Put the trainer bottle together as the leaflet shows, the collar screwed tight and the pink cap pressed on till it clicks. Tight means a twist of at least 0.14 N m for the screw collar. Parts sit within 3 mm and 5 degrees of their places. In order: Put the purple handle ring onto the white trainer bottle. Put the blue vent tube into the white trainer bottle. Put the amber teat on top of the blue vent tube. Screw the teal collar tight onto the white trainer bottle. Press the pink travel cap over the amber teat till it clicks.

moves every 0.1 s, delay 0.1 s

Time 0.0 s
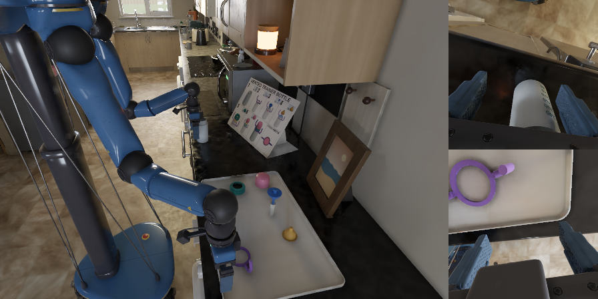C532 R500653351500600500525500403094e438605400 L463653540500600500475500597094e387618536

hold
B499497502
B497489506
B494478512
B491470517
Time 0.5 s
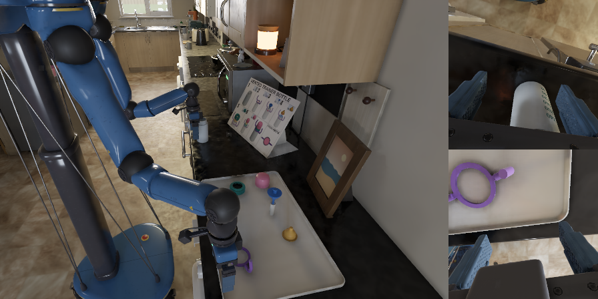C532 R502653351500600500527500404094e439605399 L462654539500600499473500596094e387618534

B490465520
B490464521
B491467519
B492473515
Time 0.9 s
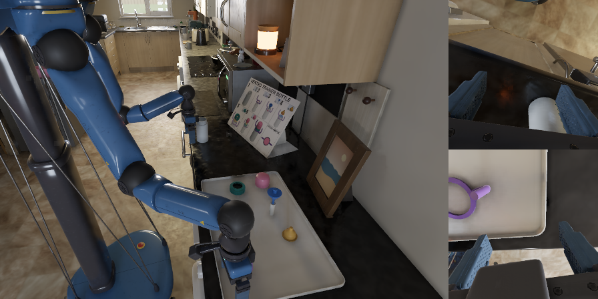C532 R509654342500600500532500405094e443605388 L458653527500600500468500595094e383618520

B495482511
hold
hold
hold
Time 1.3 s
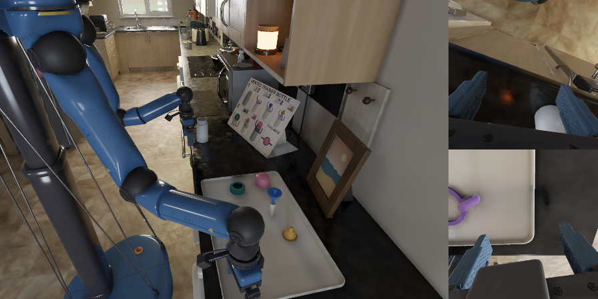C532 R513654339500600500535500406094e446605382 L457653523500600500465500594094e382618512

hold
hold
hold
hold
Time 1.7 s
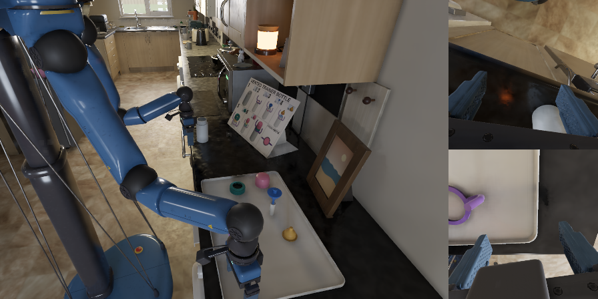C532 R512653340500600500535500406094e446605382 L457654524500600500465500594094e382618512

hold
hold
hold
R500487501499500499494 L497499506500494494494
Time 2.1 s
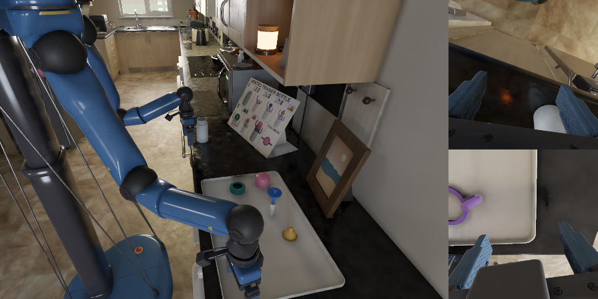C532 R512653340500600500535500406094e446605382 L457654523500600500465500594094e382618512

R500476503499501498500 L494499510500487488500
R500476512500509499500 L492499511497478484500
R501482522501518499500 L493498511495472482504
R502491525501525499500 L494498511492469482500
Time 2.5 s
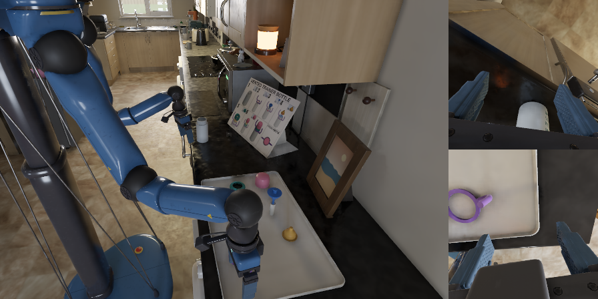C532 R513645343502600499525499403088e445606383 L455653527519598500444511582088e372619511

R501499523501530500500 L495498511489469483500
R501505521501532500500 L496498511487470483500
R502507519501532499500 L496497510486470483500
R502508518501531499500 L494497510484471483500
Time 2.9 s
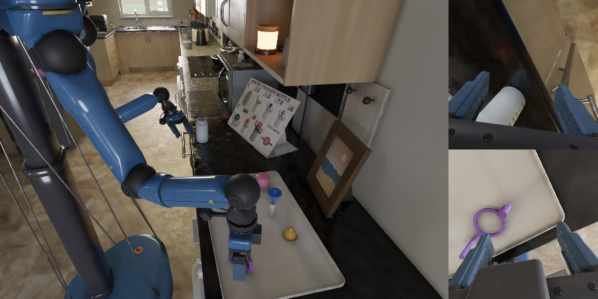C532 R513645354503600499480500402088e444608388 L453652532544590498420540544088e356619506

R501508519501531499500 L494496511481472483500
R501507519501532499500 L494497511479474484500
R501507520501532499500 L495497512478475484500
R502506519501531500500 L495498512477477484500
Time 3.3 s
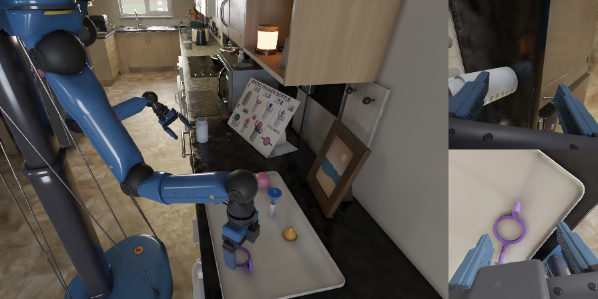C532 R514648362504600499437501423088e441610392 L450651537566575497425566493088e345616497

R501505518501528500500 L497499509483484489500
R500503510501517500500 L499499504493494495500
R500501503
L500500499500500500500
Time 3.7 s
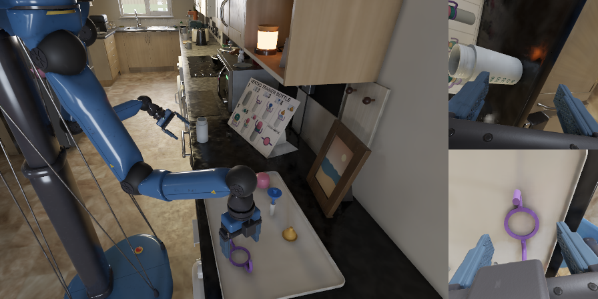C532 R514650368503600499415502448088e440611395 L449650540577564497439572466088e344614490

hold
hold
hold
hold
R500500502500502500500 L503500494495497497500
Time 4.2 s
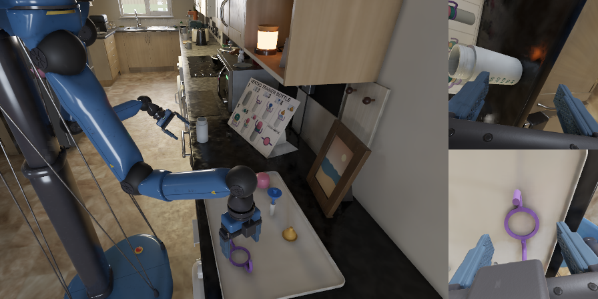C532 R514650368503600499415502447088e440611395 L449650540577564497439571466088e343614490

R500501504500503500500 L506500488488493494500
R500502505500504500500 L510500484481488489500
R500502506500505501500 L513499484474483485500
R500501505500504501500 L512498488471481484500
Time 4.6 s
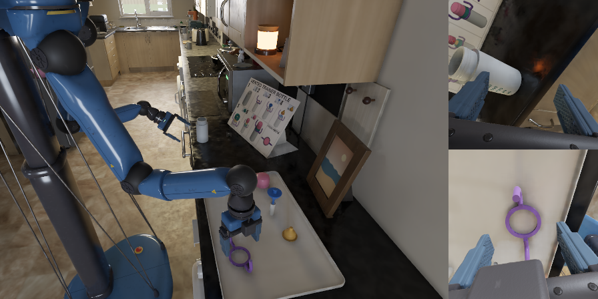C532 R514651369503600499412502452088e439612396 L453650534585553495454568443088e340613489

R501501504500503500500 L511498495471481483500
L508499503470481483500
R500500501 L505499511470482483500
L502501518472482484500
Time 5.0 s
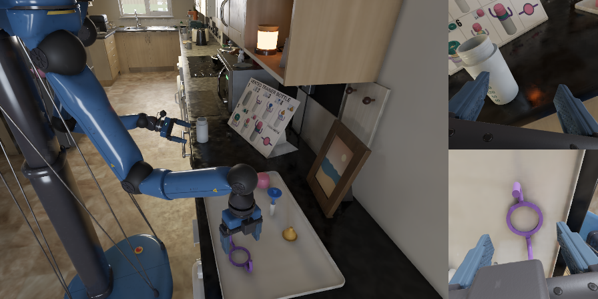C532 R514651371502600499411502455088e439612397 L457650534596529503491541409088e336612490

L500503523474483485500
L499503521479486488500
L498503517485490491500
L498501510491494495500
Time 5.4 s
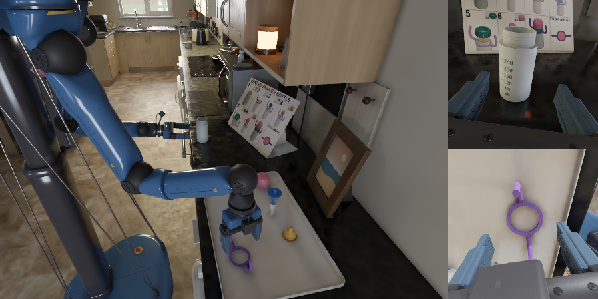C532 R514651371502600499411502455088e439612397 L457651543598512518518506402088e338613491

L499500504
hold
L500499500
hold
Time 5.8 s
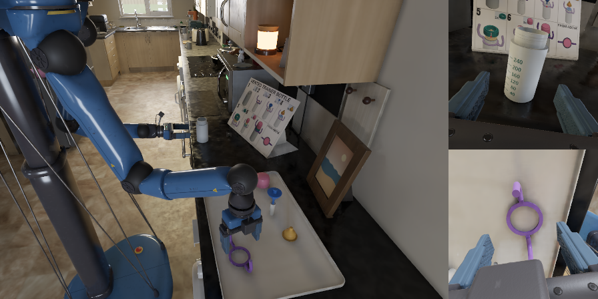C532 R514651371502600499411502455088e439612397 L456652544597510521521500402088e339613491

R500500500 L501500500
R500508500500500501500 L511499501
R500517500 L523498503
R500525499501501501500 L534500505
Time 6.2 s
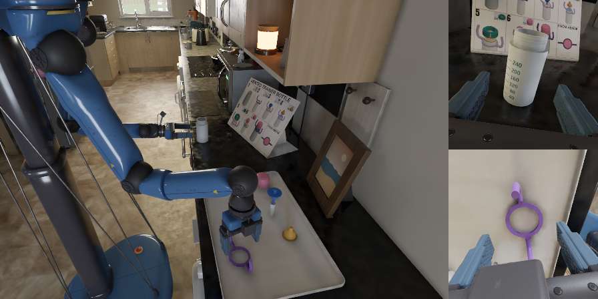C532 R514654371501600499411501455088e439612397 L460651545597510521521500402088e340614492

R500529499501501501500 L540502507500500499500
R500524500 L534503506
R500517501 L524502504
R499508500500500500500 L512501502
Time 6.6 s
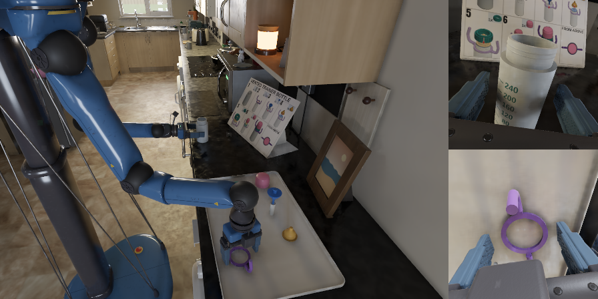C532 R514665371500600500410500456088e439612397 L475652548597509521521500402088e350618501

R499502500
hold
R499499500500500500467 L499499500500500500463
L500500500
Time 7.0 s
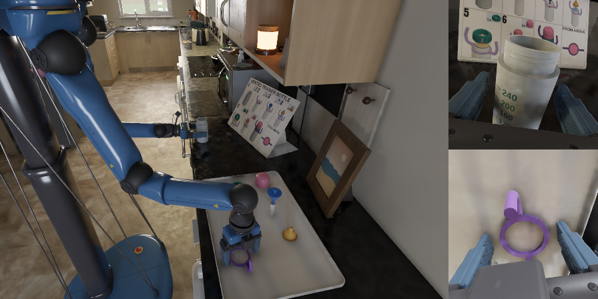C532 R514666371500600500410500456088e439612397 L477652548597509521521500402088e353618503

hold
hold
R500500500
hold
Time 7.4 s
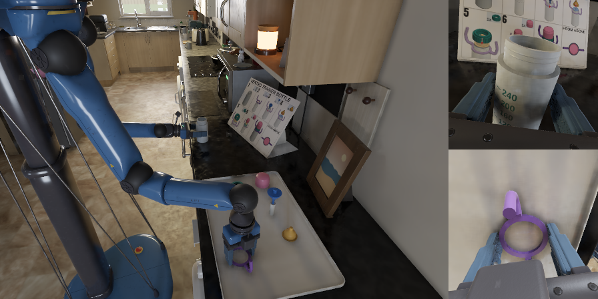C532 R514666371500600500410500456064e439612397 L477652548597509521521500402066e353618503

hold
hold
hold
R500493500
R500485500
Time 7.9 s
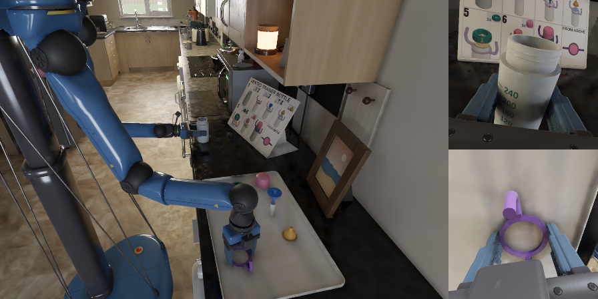C532 R514666371500600500410500456063e439612397 L477652548597509521521500402060e353618503

R500478500
R500474500
R500476500
R500482500
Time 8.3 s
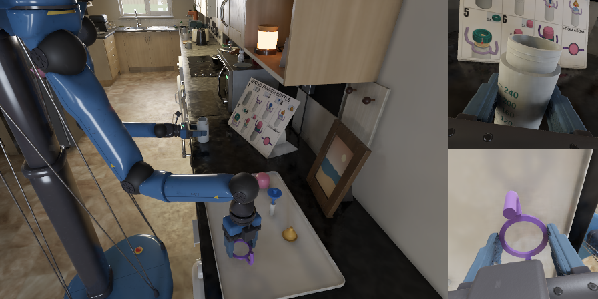C532 R514656371500600500410500456063e439612396 L477652548597509521521500402060e353618503

R500490500
hold
hold
R498498513499499497500
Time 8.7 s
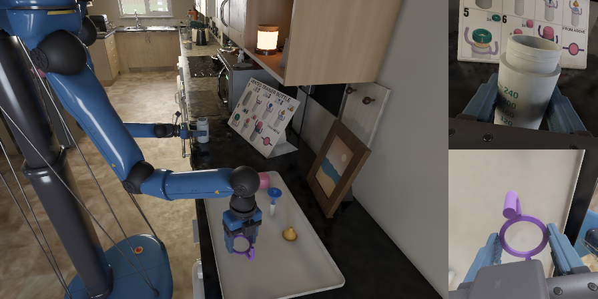C532 R514652371500600500410500456063e440611396 L477652548597509521521500402060e353618503

R496495527498497493500
R492494540498493493500
R490492549499489495500
R489492553499484497500
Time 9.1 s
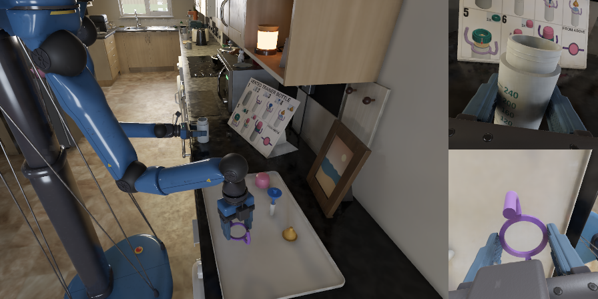C532 R512650384509600498414506449063e433614401 L477652548597509521522500402060e353618503

R489492553499480497500
R489492553500479497500
R489492554500478497500
R490492554500478497500
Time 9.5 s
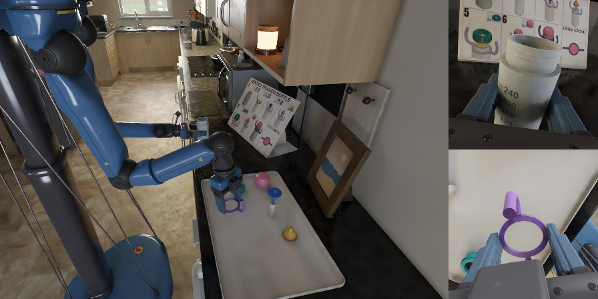C532 R507646408514599499433509426063e425617408 L477652548597509521521500402060e353618503

R489491554500478497500
R489491554500478497500
R489491555500478497500
R489491555500478498500
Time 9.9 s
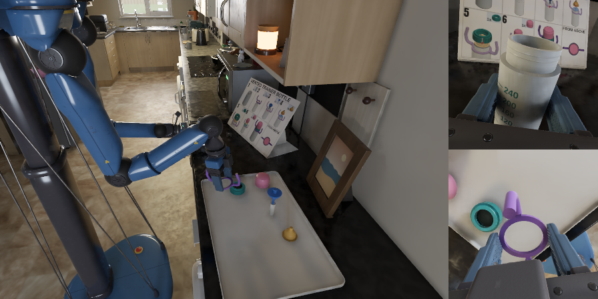C532 R501643432519598504462511408063e420618412 L477652548597509521521500402060e353618503

R489491554500478498500
R490491554501478497500
R489491555501478497500
R489491555500478498500
